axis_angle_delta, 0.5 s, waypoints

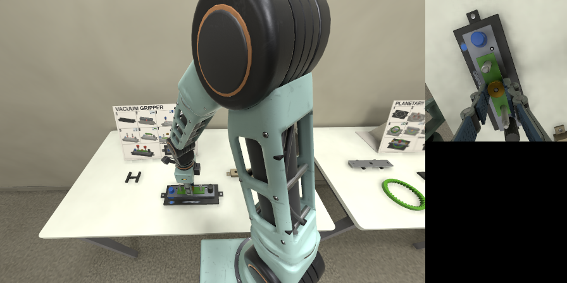R 312 223 73, 0 0 -100, 100 -7 0, 28. Base. Camera 1 133 675, 70 -2 -71, -2 -100 0

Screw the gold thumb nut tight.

position: 0.0 0.0 0.1; rotation: 0.00 0.00 -1.00 3.1; gripper: 1.9
